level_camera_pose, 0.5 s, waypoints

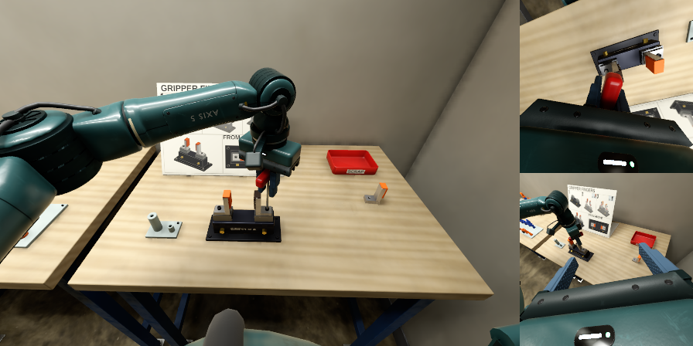R 304 88 191, -46 45 76, 82 -10 56, 110. L 17 319 340, 0 100 1, -86 -1 52, 17. Base. Head -8 39. Camera 469, 0 63 78, 100 0 0
R576522298454545576582490556110 L504580335500600501414499552017 B500500500 E500500

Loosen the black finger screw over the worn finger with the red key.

L505580335500600501409500459000 B499500500 E499499
